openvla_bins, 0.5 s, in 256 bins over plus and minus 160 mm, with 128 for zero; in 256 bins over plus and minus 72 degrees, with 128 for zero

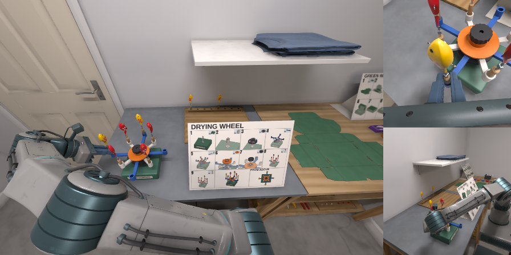R -353 99 584, 50 20 84, 69 50 -53, 11. Base. Camera 617, 0 -72 -69

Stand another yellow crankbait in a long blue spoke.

127 128 127 128 128 128 59 128 128 128
